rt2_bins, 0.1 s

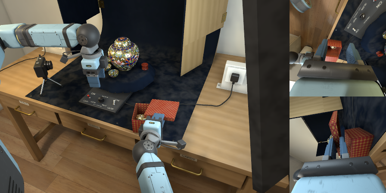R 553 289 122, 61 78 -12, -3 -14 -99, 14. L 380 476 230, 0 0 -100, 47 88 0, 54. Camera 323 -236 691, 25 74 -63, 93 -35 -4

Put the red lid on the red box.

0 120 137 127 126 129 137 225 128 128 128 128 128 128 108
